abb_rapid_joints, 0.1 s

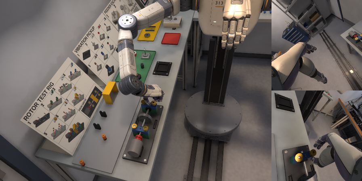R joints 89 44 -105 66 129 -92 -120, 537 -293 109, 1 1 -100, -73 68 0, 33, tips 15 22 124, 23 71 125, 7 71 125, -10 41 65, -21 40 59. L joints 108 12 -60 91 70 -115 70, 508 -7 487, 0 0 -100, -100 0 0, 96, tips 15 12 123, 21 -106 124, 4 -106 125, -13 -107 122, -28 -104 102. Torso joints 747. Base. Camera 1190 -36 948, -61 -32 -73, -30 94 -16
T_ROB_R: MoveAbsJ [88.6,44.4,-105.1,66.2,129.0,-92.1,-119.8], vmax, fine, tool0;
T_ROB_R: g_MoveTo 33.4;
T_ROB_R: Set_thumb [14.8,22.5,124.2];
T_ROB_R: Set_index [23.4,70.7,125.3];
T_ROB_R: Set_middle [6.8,71.0,124.9];
T_ROB_R: Set_ring [-9.9,40.8,65.4];
T_ROB_R: Set_little [-21.0,39.6,59.2];
T_ROB_L: MoveAbsJ [107.6,11.6,-59.7,91.5,69.6,-115.2,70.1], vmax, fine, tool0;
T_ROB_L: g_MoveTo 96.0;
T_ROB_L: Set_thumb [15.0,12.0,123.1];
T_ROB_L: Set_index [21.1,-105.7,124.2];
T_ROB_L: Set_middle [4.0,-106.2,125.3];
T_ROB_L: Set_ring [-12.6,-106.9,121.5];
T_ROB_L: Set_little [-28.2,-104.4,102.2];
Set_torso [746.6];
Set_base [0.0,0.0,0.0];

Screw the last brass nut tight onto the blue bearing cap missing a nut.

T_ROB_R: MoveAbsJ [88.6,37.7,-106.9,62.0,121.8,-102.2,-139.2], vmax, fine, tool0;
T_ROB_R: g_MoveTo 33.5;
T_ROB_R: Set_thumb [14.9,22.5,124.3];
T_ROB_R: Set_index [23.7,71.7,125.6];
T_ROB_R: Set_middle [7.5,71.9,124.8];
T_ROB_R: Set_ring [-10.0,40.8,64.7];
T_ROB_R: Set_little [-20.7,39.6,59.2];
T_ROB_L: MoveAbsJ [107.5,11.6,-59.8,91.5,69.6,-115.2,70.2], vmax, fine, tool0;
Set_base [0.2,0.0,0.0];
